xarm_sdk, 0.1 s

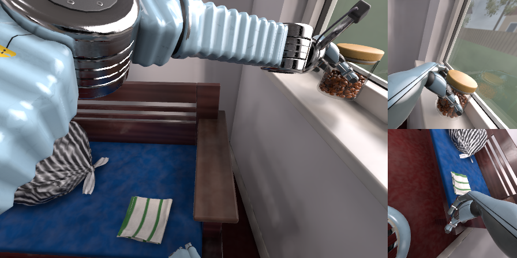R 313 -4 579, -30 -33 -90, 81 42 -42, 37, tips 16 62 127, 25 116 128, 6 116 127, -11 117 122, -28 119 106. L 608 -400 979, -29 -82 -50, -94 34 0, 88, tips 15 -38 127, 24 -143 127, 6 -141 127, -12 -136 123, -28 -140 106. Head -6 40. Camera 207 -9 1163, 76 -8 -65, -10 -99 0
right.set_servo_cartesian([312.7, -3.9, 579.2, -154.9, 7.9, 121.1])
right.set_gripper_position(295)
right.move_thumb(16.5, 62.1, 127.1)
right.move_index(24.6, 116.0, 127.6)
right.move_middle(6.3, 116.1, 127.1)
right.move_ring(-11.2, 116.8, 122.1)
right.move_little(-27.5, 119.0, 106.2)
left.set_servo_cartesian([608.2, -400.3, 979.4, -180.0, -60.1, -109.6])
left.set_gripper_position(689)
left.move_thumb(15.1, -38.3, 127.3)
left.move_index(24.3, -143.3, 127.4)
left.move_middle(6.3, -141.4, 127.3)
left.move_ring(-11.6, -135.9, 122.8)
left.move_little(-27.5, -140.2, 105.8)
head.move(-5.8, 40.2)

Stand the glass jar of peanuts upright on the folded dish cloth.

right.set_servo_cartesian([312.6, -4.0, 579.2, -154.9, 7.9, 121.1])
right.set_gripper_position(297)
right.move_thumb(16.6, 61.9, 127.1)
right.move_middle(6.1, 115.9, 126.7)
right.move_ring(-11.2, 116.9, 122.0)
right.move_little(-28.2, 118.2, 107.0)
left.set_servo_cartesian([607.8, -389.4, 980.2, -179.9, -60.2, -109.7])
left.set_gripper_position(575)
left.move_thumb(16.8, -54.2, 128.4)
left.move_index(23.3, -122.7, 129.3)
left.move_middle(6.6, -133.3, 127.3)
left.move_ring(-11.5, -134.0, 122.9)
left.move_little(-27.5, -140.5, 105.9)
